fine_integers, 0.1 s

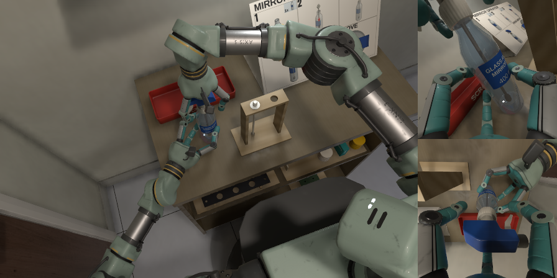R 508 124 196, 0 0 -100, 49 87 0, 83, tips 0 -49 147, 43 25 147, -43 25 147. L 513 138 87, 68 -74 0, -74 -68 0, 62, tips 0 48 146, 27 -19 147, -31 -19 146. Base. Camera 83 176 883, 42 -5 -90, -32 -94 -10
50751,12392,19641,-7920,-30352,-40,8331,0,-4913,14683,4322,2497,14655,-4323,2498,14655,51260,13838,8710,17329,-7564,17316,6211,0,4802,14638,2671,-1851,14653,-3129,-1906,14599,0,0,0

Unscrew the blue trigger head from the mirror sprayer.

50709,12420,19619,-7917,-30349,-38,7417,0,-4400,14683,3914,2240,14655,-3916,2194,14655,51258,13836,8681,17335,-7573,17313,0,0,1226,13535,-652,460,12526,163,178,12828,10,14,1
